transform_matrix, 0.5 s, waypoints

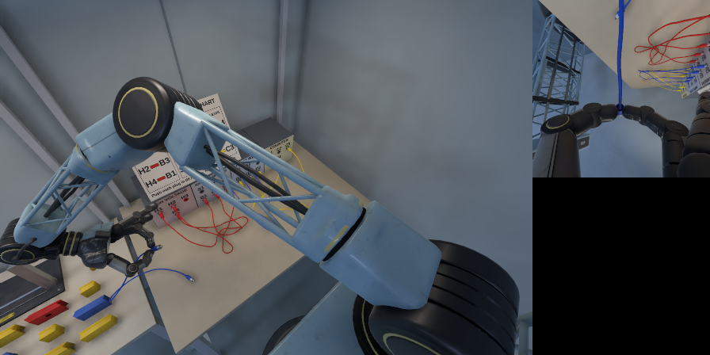R 601 273 284, -35 -74 -58, 89 -46 5, 6, tips 0 -18 158, 30 123 158, 0 12 161, -30 126 155. Camera 142 217 952, 51 -42 -75, -64 -77 0
matrix: 0.304 0.888 -0.345 0.601 0.499 -0.457 -0.736 0.273 -0.811 0.052 -0.582 0.284; gripper: 0.006; thumb: 0.000 -0.018 0.158; index: 0.030 0.123 0.158; middle: 0.000 0.012 0.161; ring: -0.030 0.126 0.155

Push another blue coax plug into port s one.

matrix: -0.131 0.956 0.261 0.588 0.457 0.292 -0.840 0.246 -0.880 0.009 -0.475 0.406; gripper: 0.000; thumb: 0.000 -0.002 0.148; index: 0.030 0.123 0.159; middle: 0.000 -0.014 0.143
